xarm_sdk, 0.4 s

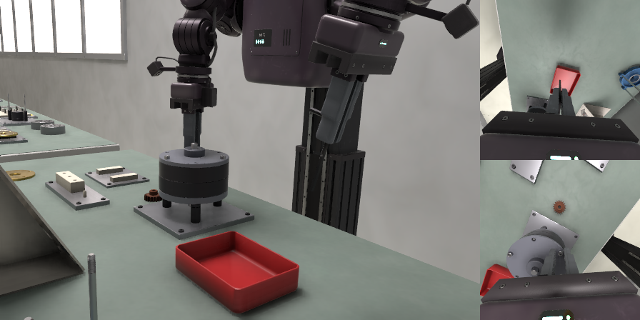R 376 27 133, 1 0 -100, -84 -54 0, 16. L 460 428 222, 4 -26 -97, 99 14 0, 5. Base. Camera 855 725 293, -64 -74 -22, -76 65 4
right.set_servo_cartesian([375.6, 26.8, 133.2, -179.9, -0.3, -57.7])
right.set_gripper_position(124)
left.set_servo_cartesian([459.5, 428.0, 222.3, -179.9, 15.0, 98.3])
left.set_gripper_position(36)
base.move(0.0, 0.0, 0.0)

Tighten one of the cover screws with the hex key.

right.set_servo_cartesian([375.3, 26.0, 132.7, -179.5, -0.5, -57.7])
right.set_gripper_position(61)
left.set_servo_cartesian([459.5, 428.1, 222.4, -179.9, 15.0, 98.3])
left.set_gripper_position(0)
